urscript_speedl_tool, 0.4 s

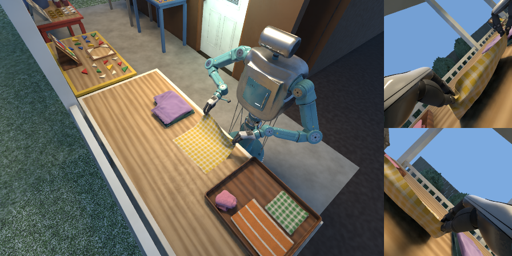R 147 1064 1026, -39 83 -40, -58 -56 -59, 0, tips 14 42 126, 22 52 126, 4 47 125. L 320 1066 766, -56 82 -11, 81 57 16, 0, tips 14 -41 125, 20 -51 126, 4 -50 125. Base. Camera 1970, 3 77 64, 100 -4 0

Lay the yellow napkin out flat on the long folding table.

speedl(in_tool([0.006, -0.083, 0.030, -0.09, -0.01, 0.00]), a=5) # right
rq_move(255) # right
set_thumb([0.000, 0.000, 0.000]) # right
set_index([0.000, 0.000, 0.000]) # right
set_middle([0.000, 0.000, 0.000]) # right
speedl(in_tool([0.013, 0.061, 0.040, 0.08, 0.05, 0.08]), a=5) # left
rq_move(254) # left
set_thumb([0.000, 0.000, 0.000]) # left
set_index([0.000, 0.000, 0.000]) # left
set_middle([0.000, 0.000, 0.000]) # left
set_base([0.000, 0.000, 0.000])
